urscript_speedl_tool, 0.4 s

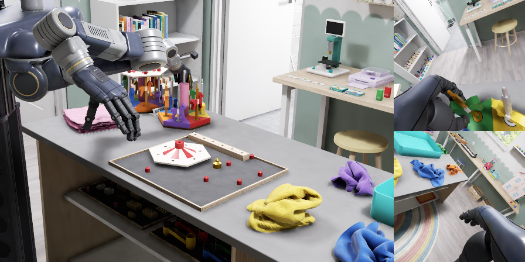R -175 430 1148, 1 100 0, 93 -2 -37, 96, tips 15 -12 123, 21 106 124, 4 106 125, -13 107 122, -28 104 102. L -30 701 2358, 16 99 -3, -28 1 -96, 20, tips 15 -29 125, 23 -64 125, 6 -65 126, -10 -40 66, -21 -39 59. Base. Camera 816, 1 35 94, 100 -2 0

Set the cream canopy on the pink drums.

speedl(in_tool([0.001, 0.000, 0.000, 0.00, 0.00, 0.00]), a=5) # right
rq_move(0) # right
set_thumb([0.000, 0.000, 0.000]) # right
set_index([0.000, 0.000, 0.000]) # right
set_middle([0.000, 0.000, 0.000]) # right
set_ring([0.000, 0.000, 0.000]) # right
set_little([0.000, 0.000, 0.000]) # right
speedl(in_tool([0.011, 0.002, -0.067, 0.00, 0.00, 0.00]), a=5) # left
rq_move(184) # left
set_thumb([0.002, 0.009, 0.000]) # left
set_index([0.000, -0.009, 0.000]) # left
set_middle([0.000, -0.007, 0.000]) # left
set_ring([0.000, 0.000, 0.000]) # left
set_little([0.000, 0.000, 0.000]) # left
set_base([0.000, 0.000, 0.000])
